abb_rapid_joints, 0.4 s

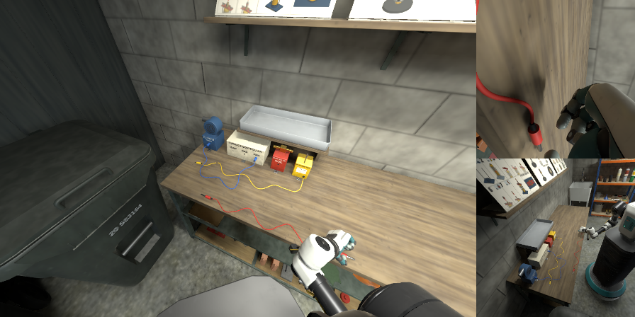R joints -31 20 117 -42 -91 35, 170 -465 30, -50 -58 -64, 76 -65 -1, 15, tips 17 26 106, 17 68 108, 6 43 75, -10 40 66, -22 39 59. Torso joints 330. Base. Camera 94 -27 676, 71 -20 -68, -27 -96 1
MoveAbsJ [-30.6,20.3,117.1,-41.8,-90.8,35.5], vmax, fine, tool0;
g_MoveTo 14.6;
Set_thumb [17.2,26.0,106.3];
Set_index [17.3,68.0,107.7];
Set_middle [5.8,43.3,74.5];
Set_ring [-10.2,40.0,65.7];
Set_little [-21.6,38.7,59.3];
Set_torso [330.0];
Set_base [0.0,0.0,0.0];

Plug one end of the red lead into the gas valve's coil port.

MoveAbsJ [-29.4,17.9,111.5,-44.2,-86.8,37.5], vmax, fine, tool0;
g_MoveTo 14.4;
Set_thumb [17.2,26.2,106.3];
Set_index [17.3,67.6,107.6];
Set_middle [5.8,43.4,74.7];
Set_ring [-10.3,40.0,65.8];
Set_little [-21.4,38.7,59.4];
Set_base [-0.1,0.0,0.0];
